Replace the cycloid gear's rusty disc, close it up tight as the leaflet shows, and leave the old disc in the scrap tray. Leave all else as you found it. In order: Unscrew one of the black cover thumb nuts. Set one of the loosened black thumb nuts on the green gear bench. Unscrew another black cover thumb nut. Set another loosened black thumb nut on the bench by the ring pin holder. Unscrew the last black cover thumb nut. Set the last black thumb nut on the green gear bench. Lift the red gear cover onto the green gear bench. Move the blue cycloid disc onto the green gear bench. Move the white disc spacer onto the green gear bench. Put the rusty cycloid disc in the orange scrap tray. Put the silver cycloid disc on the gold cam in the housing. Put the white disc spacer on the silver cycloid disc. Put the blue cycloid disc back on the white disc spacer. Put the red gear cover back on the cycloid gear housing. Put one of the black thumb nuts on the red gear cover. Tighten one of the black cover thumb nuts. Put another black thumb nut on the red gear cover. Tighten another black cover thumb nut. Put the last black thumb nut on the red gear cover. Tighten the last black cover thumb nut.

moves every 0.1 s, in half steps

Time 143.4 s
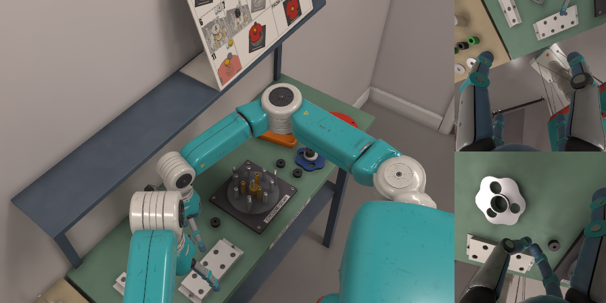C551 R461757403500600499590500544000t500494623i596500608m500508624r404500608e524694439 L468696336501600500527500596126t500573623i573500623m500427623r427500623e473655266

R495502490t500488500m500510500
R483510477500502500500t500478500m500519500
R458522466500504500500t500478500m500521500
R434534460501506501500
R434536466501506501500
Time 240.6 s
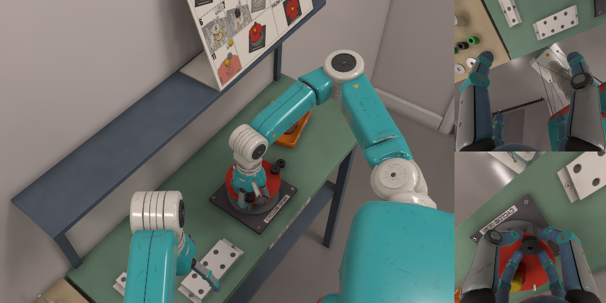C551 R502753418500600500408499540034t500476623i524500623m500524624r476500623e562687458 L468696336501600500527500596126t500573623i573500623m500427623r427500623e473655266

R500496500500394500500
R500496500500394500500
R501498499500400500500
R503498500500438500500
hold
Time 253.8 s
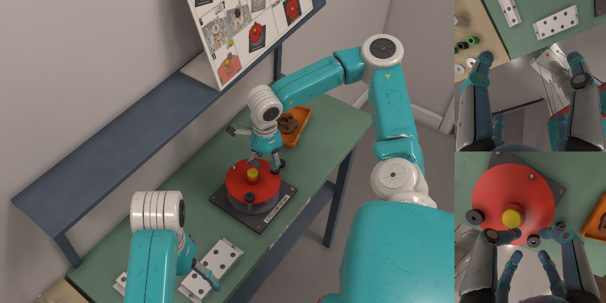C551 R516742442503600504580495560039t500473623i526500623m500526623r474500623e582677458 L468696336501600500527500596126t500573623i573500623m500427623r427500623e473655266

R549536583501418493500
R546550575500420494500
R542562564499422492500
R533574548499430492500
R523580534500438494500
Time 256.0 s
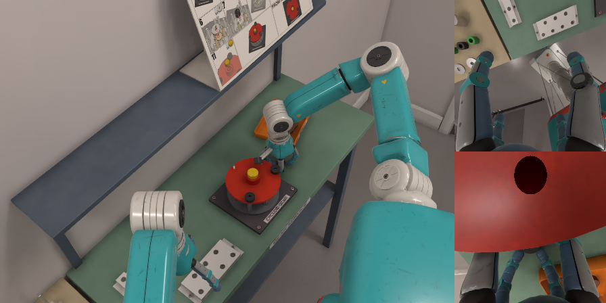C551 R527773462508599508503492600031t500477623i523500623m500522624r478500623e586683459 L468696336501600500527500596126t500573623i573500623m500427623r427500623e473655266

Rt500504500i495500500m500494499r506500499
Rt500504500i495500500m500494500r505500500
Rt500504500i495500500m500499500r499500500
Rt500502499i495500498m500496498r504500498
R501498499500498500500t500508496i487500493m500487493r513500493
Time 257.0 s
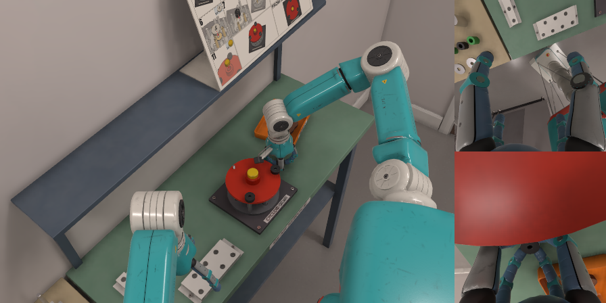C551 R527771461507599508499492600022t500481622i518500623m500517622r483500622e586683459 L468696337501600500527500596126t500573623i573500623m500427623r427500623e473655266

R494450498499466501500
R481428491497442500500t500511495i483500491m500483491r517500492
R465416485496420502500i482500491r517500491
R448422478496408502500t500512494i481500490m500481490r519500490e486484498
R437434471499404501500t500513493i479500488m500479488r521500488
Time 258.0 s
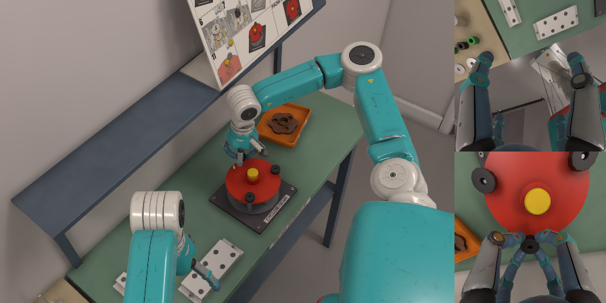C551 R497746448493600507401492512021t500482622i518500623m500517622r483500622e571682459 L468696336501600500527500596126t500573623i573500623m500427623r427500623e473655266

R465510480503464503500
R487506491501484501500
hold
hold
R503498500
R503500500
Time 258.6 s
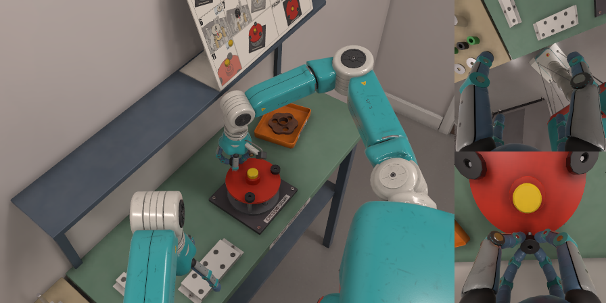C551 R492748445491599507400492495021t500482622i518500623m500517622r483500622e567685459 L468696336501600500527500596126t500573623i573500623m500427623r427500623e473655266

R503504500
R503506500
R501508499
R501508499
R500508500
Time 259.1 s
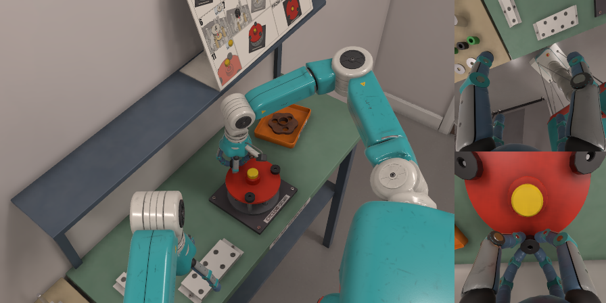C551 R492750445491599507400492495021t500482622i518500623m500517622r483500622e567686459 L468696336501600500527500596126t500573623i573500623m500427623r427500623e473655266

R503508500
hold
hold
R504498498
hold
hold
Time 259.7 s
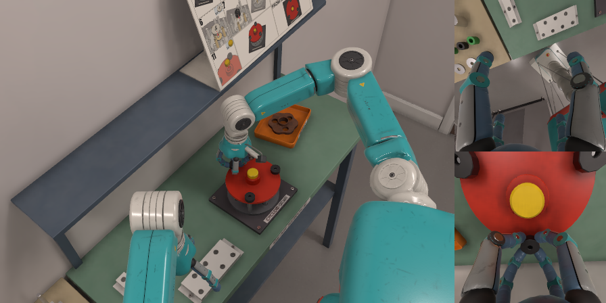C551 R492752445491599507400491495021t500482622i518500622m500517622r483500622e567686459 L468696337501600500527500596126t500573623i573500623m500427623r427500623e473655266

hold
R504496498500504500500
R504496498499516501500m499478487
R504496498499530501500m499478487
R504496498496558504500i479501488m499478487
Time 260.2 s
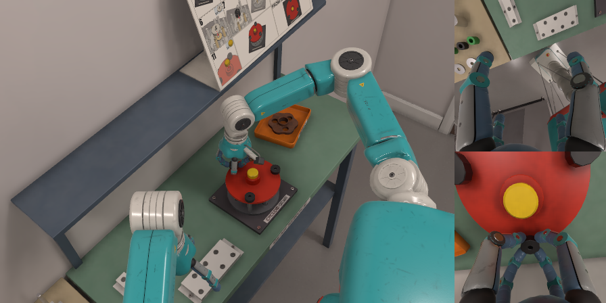C551 R492752445491599507401491507021t500482622i518500622m500517623r483500622e566686459 L468696337501600500527500596126t500573623i573500623m500427623r427500623e473655266

R504496498492588506500i479501488m499478487r521501488
R504496498491602508500i479501488m499478487r521501488e499492499
R504496498492606506500i479501488m499478487r521501488
R503496497492606506500i479501488m499478488r521501489
R503496497492606509500i479501488m499478487r521501489
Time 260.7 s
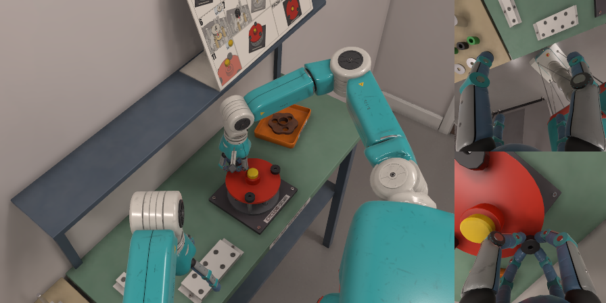C551 R492752445492599507446490583021t500482622i518500623m500517623r483500622e566686459 L468696337501600500527500596126t500573623i573500623m500427623r427500623e473655266

R503496497492606509500i479501488m499478487r521501489
R503496497492606509500i478501488m499478487r520501489
R503496497492604509500i478501487m499478487r520501489
R503496497492606509500i478501487m499478487r520501489
R501496499491606508500i477501487m499478488r519501490
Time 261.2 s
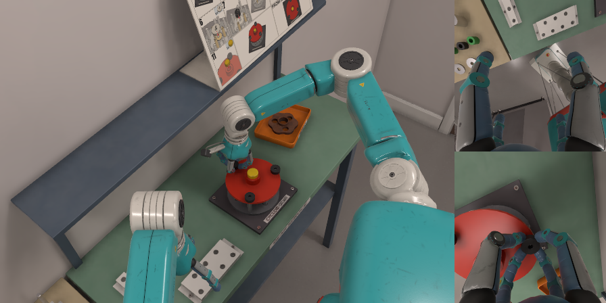C551 R493752445492599507531496595021t500482622i518500623m500517622r484500621e566686459 L468696337501600500527500596126t500573623i573500623m500427623r427500623e473655266

R501496499491604508500i477501487m499479488r519501490
R501496499492604509500i477501487m499479488r519501490e503494500
R501496499492604509500i477501486m499479488r519501490
R501496499493606507500i477501487m499479489r519501491
R501496499493604507500
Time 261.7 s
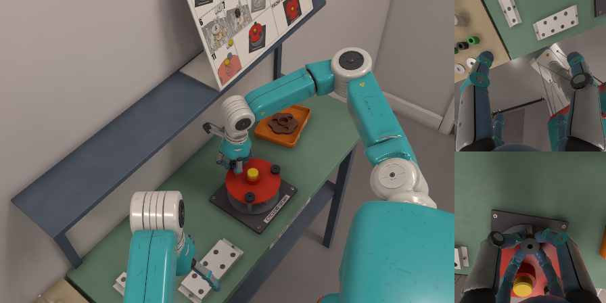C551 R493752445492599507599507515021t500481623i518500623m500516622r484500622e566686459 L468696336501600500527500596126t500573623i573500623m500427623r427500623e473655266

R501496499492604509500t500515492i477501487m499480489r519501491
R501496499492604509500i478501487m499480489r519501490
R503496500493604507500
R503496500493604507500e499494499
R503496500493606507500
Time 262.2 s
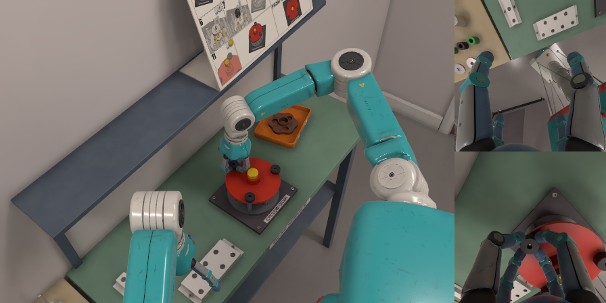C551 R492752445492599507566511426021t500481623i518500623m500516622r483500622e566686459 L468696336501600500527500596126t500573623i573500623m500427623r427500623e473655266

R503496500492606509500i478501488m499481490r520501490
R503496500492606509500
R503496500493604507500i479501488m499481490r521501489
R503496500492604506500i479501488m499480490r521501488
R503496500491604508500i479501488m499480490r522501488
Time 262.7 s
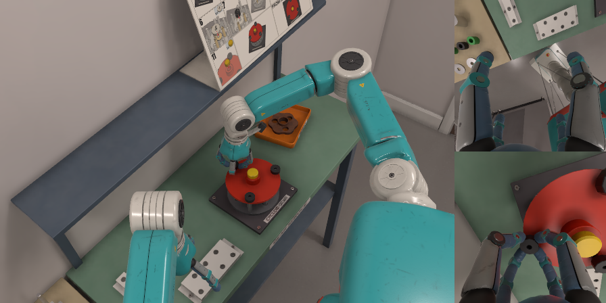C551 R492752445491599507473504404021t500482623i517500622m500516622r482500623e567687459 L468696336501600500527500596126t500573623i573500623m500427623r427500623e473655266

R503496500492604509500i479501488m499480489r522501488
R503496500493600507500i479501488m498480489r522501488e500498500
R503496500495564503500i479501488m498479489r522501488
R504496498499524501500i479501488m498479488r522501487
Ri479501488m498479488r522501487
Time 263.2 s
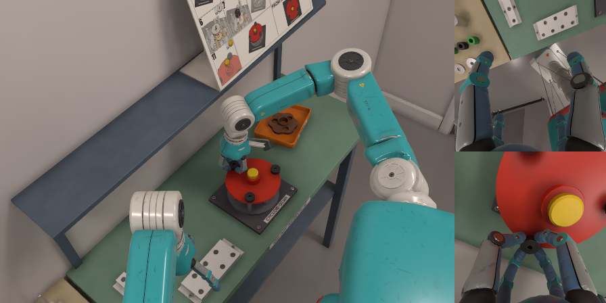C551 R492752445491599507418497443021t500482622i517500622m500517623r482500623e567687459 L468696337501600500527500596126t500573623i573500623m500427623r427500623e473655266

R504496498500500500500i479501488m498479488r522501487
Rt500511494i483501491m498483491r518501490
R504496498500498500500t500504498i493500497m499493497r507500497
R504496498500494500500t500499500i501500500m500501500r499500500
R504498498501484499500t500498500i502500500m500502500r498500500
R503498500503470497500t500497500i503500500m500503500r497500500
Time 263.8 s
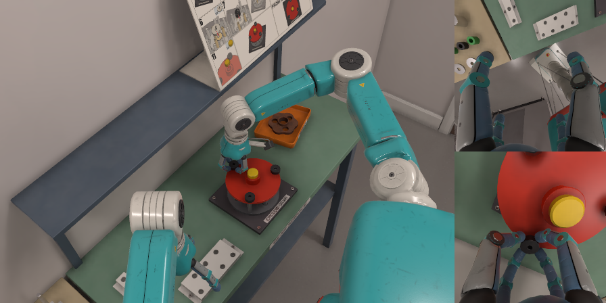C551 R492752445491599507421497439025t500480622i519500623m500519623r480500623e567687459 L468696336501600500527500596126t500573623i573500623m500427623r427500623e473655266

R503498500504440496500t500497500i503500500
R503496500507412495500t500499500
R501496499508398494500
R501496499509394492500i501500500m500502500r498500500e500496500
R501498499509394492500t500499500i502500500m500503500
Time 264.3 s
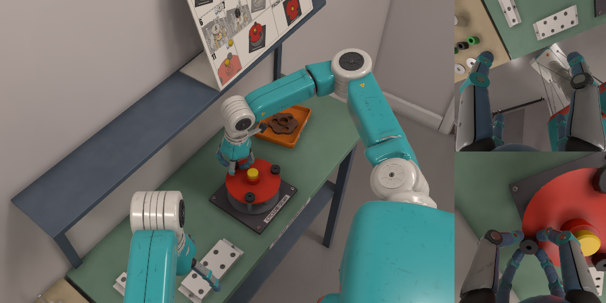C551 R493752445492599507489506401029t500478622i522500623m500521623r478500623e567687459 L468696336501600500527500596126t500573623i573500623m500427623r427500623e473655266

R500496500508394494500
R503498500508394494500t500498501
R503498500508396494500
R501496499508396494500e499494499
R501496499509394492500
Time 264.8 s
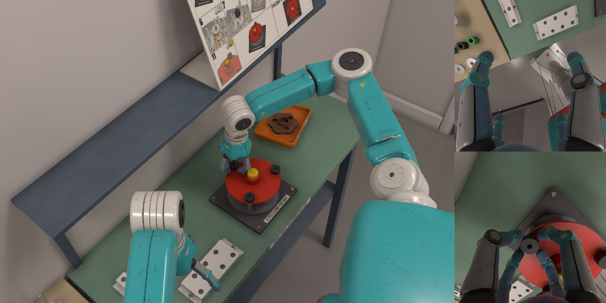C551 R492752445491599507571511431032t500476623i523500623m500522623r477500623e567686459 L468696336501600500527500596126t500573623i573500623m500427623r427500623e473655266

R503498500509394492500
R503498500508394494500
R503498500508394494500
R500496500508394494500
R500496500508394494500
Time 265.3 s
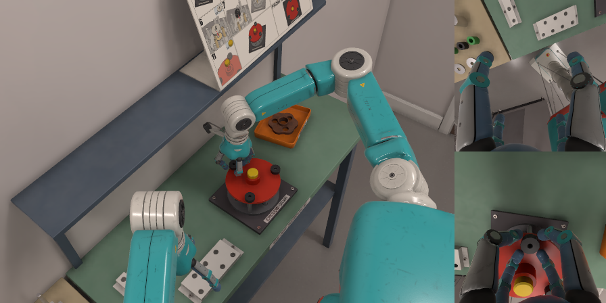C551 R492752445491599507594506534033t500476623i523500623m500523623r477500623e567687459 L468696336501600500527500596126t500573623i573500623m500427623r427500623e473655266

R501498499509394492500e500496500
R503498500509394492500
R503496500508394494500
R503498500508394494500
R501496499508394494500
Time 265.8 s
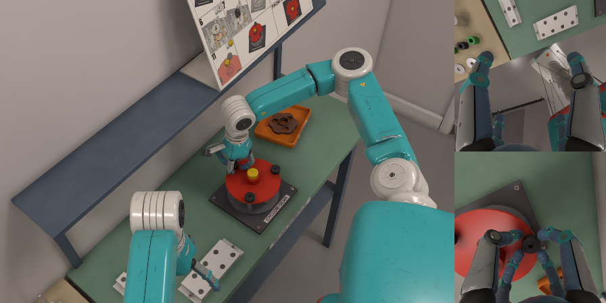C551 R493752445491599507521495598033t500476623i523500623m500523623r477500623e567686459 L468696336501600500527500596126t500573623i573500623m500427623r427500623e473655266

R501498499509394492500
R501498499509394492500e499492499
R503498500509394492500
R501494501508394494500
R501496501507396493500
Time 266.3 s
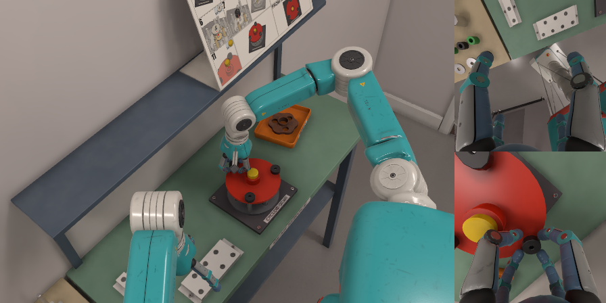C551 R493752445491599507429489569033t500476623i523500623m500523623r477500623e567685459 L468696336501600500527500596126t500573623i573500623m500427623r427500623e473655266

R500498500509394492500
R501498499509394492500
R501496499508398494500
R503498500504436496500
R503498500501476499500
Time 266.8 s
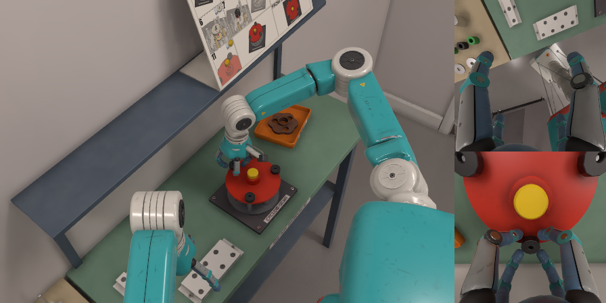C551 R493752445491599507401492489033t500476623i523500623m500523623r477500623e567686459 L468696336501600500527500596126t500573623i573500623m500427623r427500623e473655266

hold
hold
Rt500504500i498500500m500497500r503500500
R501496499500502500500t500506500i496500500m500496500r505500500
R501496499500504500500m500496500r505500500
R501498499500506500500t500506500i496500500m500496500r505500500
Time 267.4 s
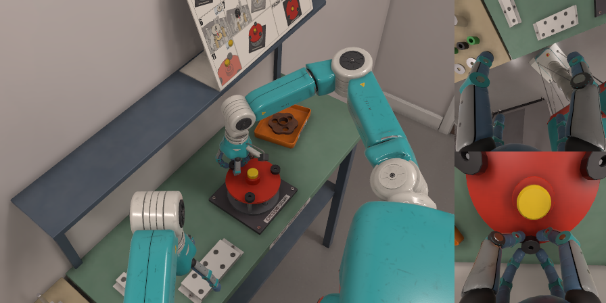C551 R493752445491599507401492488026t500481623i521500623m500521623r480500623e567686459 L468696336501600500527500596126t500573623i573500623m500427623r427500623e473655266

R501498499500512500500t500505500i496500500m500501500r501500500
R501498499499524501500t500501500i496500501m500501500
R500498500496556504500i498500500
R500498500493588507500t500508496i492500496m500490496r511500495
R500498500491604508500t500513494i485500492m500483493r518500492e500496500
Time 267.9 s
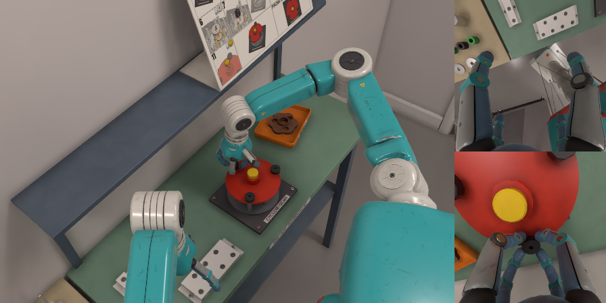C551 R493752445492599507405490530025t500483624i518500624m500521623r481500623e567687459 L468696336501600500527500596126t500573623i573500623m500427623r427500623e473655266

R501496501491606508500t500514493i484500491m500482492r518500491
R500496500492606509500r517500492
R501496501493608507500t500514493i482500490m500481491r518500491
R501496501491608508500t500515492i480500488m500479489r520500489
R501496501491608508500t500517491i478500487m500477488r522500488
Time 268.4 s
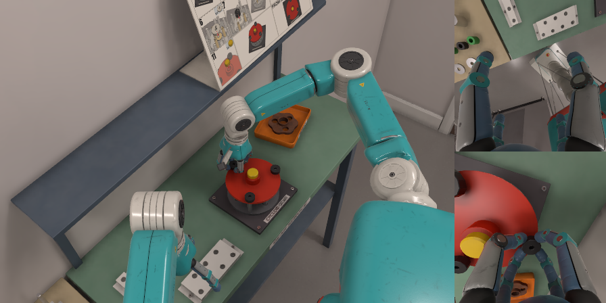C551 R493752445492599507466490594022t500484623i518500623m500520623r483500623e567686459 L468696336501600500527500596126t500573623i573500623m500427623r427500623e473655266

R503496503492608509500e499496499
R503496503493606507500r521500489
R503496503492606506500i477500486
R504496501491608508500
R504496501492608509500
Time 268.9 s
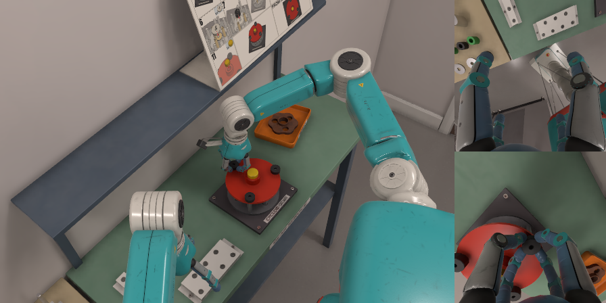C551 R492752445492599507562500579021t500484623i518500623m500519622r483500622e566687459 L468696336501600500527500596126t500573623i573500623m500427623r427500623e473655266

R504496501493608507500
R504496501493606507500m501479489e503494500
R506496500492606509500
R506496500492606509500t500518490i477499486m501480490r521499489
R506496500491608508500
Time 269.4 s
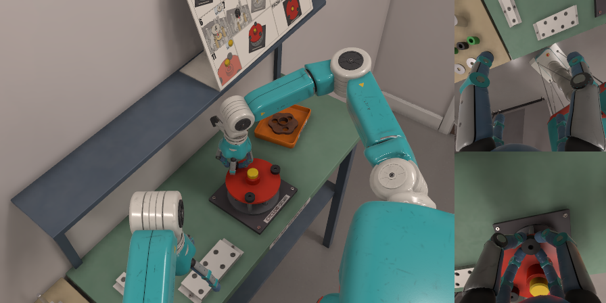C551 R492752445491599507597510479021t500483624i518500623m500518622r483500623e566686459 L468696337501600500527500596126t500573623i573500623m500427623r427500623e473655266

R506496500492608506500
R506496500492606506500
R507496498493606507500
R505496497493608507500i478499487m501481491r521499489
R505496497491608508500i478499487m501481491r522499488e499492499
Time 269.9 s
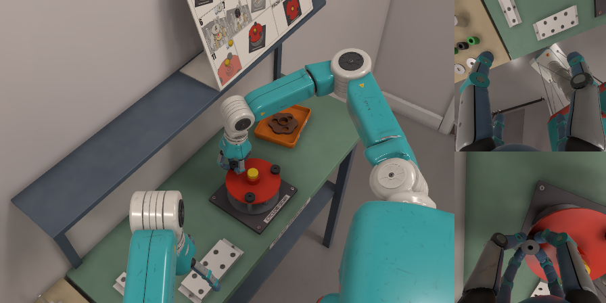C551 R492752445492599507532510406021t500484624i517500622m500518622r482500623e567687459 L468696337501600500527500596126t500573623i573500623m500427623r427500623e473655266

R505496497491606508500i478498487m501481491r522498488
R505496497492606506500i479498488m501481491r522498488
R504496496492606506500i479498488m501480491r522498488
R503496497493606507500i479498488m501480490r523498488
R503496497493598507500i479498488m501480490r523498488
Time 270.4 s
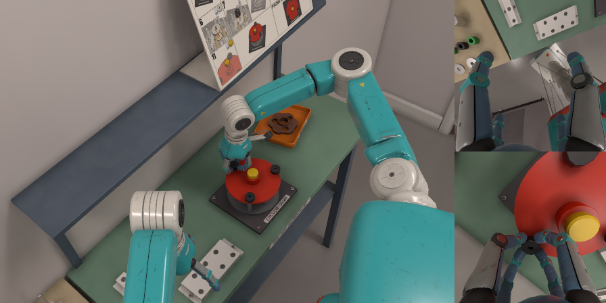C551 R492752445492599507445501417021t500484623i517500622m500519622r482500623e567686459 L468696337501600500527500596126t500573623i573500623m500427623r427500623e473655266

R503496497496562504500t500515492i482498490m501482492r519498490
R503496497499522501500t500513493i485498492m501486494r516498492
Ri485498492m501485493r516498491
Rt500514493i484498492m501484493r518498491
Rt500511494i487498493m501487494r514498493
R501496499500498500500t500504498i495499498m500495498r505499498
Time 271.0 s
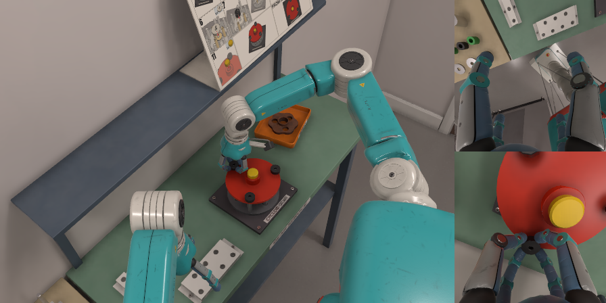C551 R493752445492599507418497443022t500484623i517500622m500519623r482500624e567687459 L468696337501600500527500596126t500573623i573500623m500427623r427500623e473655266

R501496499500494500500t500499500i501500500m500501500r499500500
R503496497501482499500t500498500i502500500m500502500r498500500
R501498499503468497500t500497500i503500500m500503500r497500500
R501498499505438497500t500496500i504500500m500504500r496500500
R501498499507410495500t500494499m500504500r496500499
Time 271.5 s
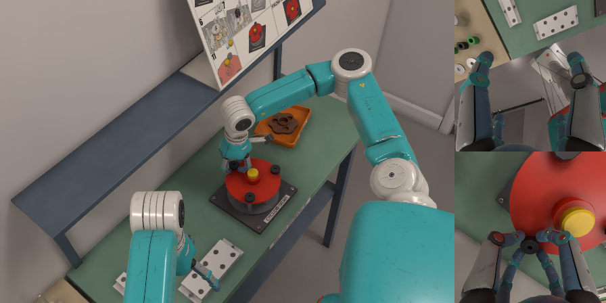C551 R492752445491599507444501417030t500479624i521500622m500523623r478500624e567687459 L468696336501600500527500596126t500573623i573500623m500427623r427500623e473655266

R503496500508398494500t500496499i503500501m500501500r497500499
R503496500509394492500r499500499e499492499
R500496500509392492500
R500498500508394494500i501500500
R503498500508394494500
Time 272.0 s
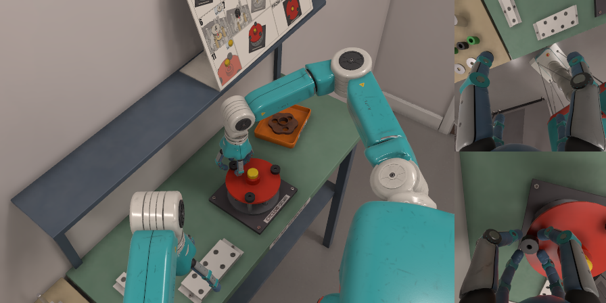C551 R493752445491599507540510409034t500476623i523500623m500524623r476500623e567686459 L468696336501600500527500596126t500573623i573500623m500427623r427500623e473655266

R503496500509394492500
R501496499509394492500
R501498499508394494500m500501500
R503500500508394494500
R503498500509394492500
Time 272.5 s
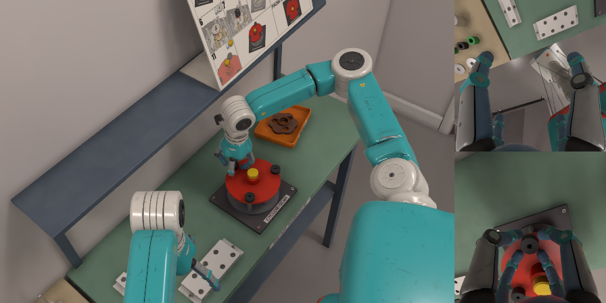C551 R493752445491599507599510486034t500476623i524500623m500524623r476500623e567687459 L468696337501600500527500596126t500573623i573500623m500427623r427500623e473655266

R501496499509394492500e500496500
R500496500508394494500
R500498500508396494500
R501498499508394494500
R501498499509394492500
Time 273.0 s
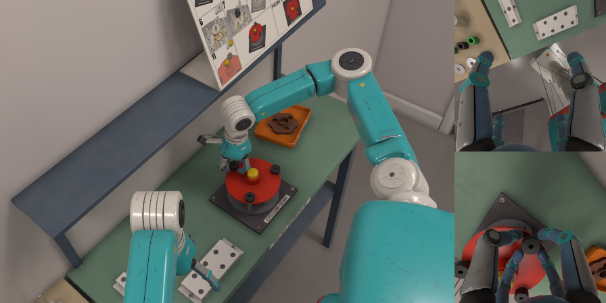C551 R492752445491599507572502570034t500476623i524500623m500524623r477500623e567687459 L468696337501600500527500596126t500573623i573500623m500427623r427500623e473655266

R503498500509394492500e499492499
R503498500509394492500r498500501
R503494500508394494500
R501496499507394493500
R501498499509394492500
